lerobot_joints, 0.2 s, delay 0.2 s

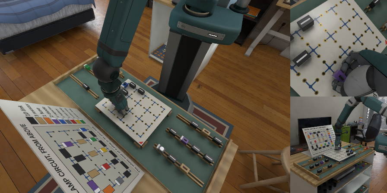R joints 16 55 92 33 -97, 545 -177 71, -9 -60 -80, 12 79 -60, 11, tips 18 52 119, 23 77 99, 5 79 104. Torso joints 716. Base. Camera 785 68 599, -53 -20 -83, -43 90 5
{"j1.pos": 16.1, "j2.pos": 55.0, "j3.pos": 91.8, "j4.pos": 33.1, "j5.pos": -97.3, "grip.pos": 12, "thumb_x.pos": 17.7, "thumb_y.pos": 51.7, "thumb_z.pos": 119.1, "index_x.pos": 23.4, "index_y.pos": 77.0, "index_z.pos": 98.8, "middle_x.pos": 5.1, "middle_y.pos": 79.0, "middle_z.pos": 104.3, "t1.pos": 716.2, "forward.pos": 0.0, "left.pos": 0.0, "turn_left.pos": 0.0}

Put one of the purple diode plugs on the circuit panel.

{"j1.pos": 16.1, "j2.pos": 55.3, "j3.pos": 91.3, "j4.pos": 33.2, "j5.pos": -96.7, "grip.pos": 0, "thumb_x.pos": 18.7, "thumb_y.pos": 59.7, "thumb_z.pos": 114.8, "index_x.pos": 23.3, "index_y.pos": 75.0, "index_z.pos": 98.6, "middle_x.pos": 5.1, "middle_y.pos": 76.7, "middle_z.pos": 104.2, "t1.pos": 716.2, "forward.pos": 0.1, "left.pos": 0.0, "turn_left.pos": 0.0}
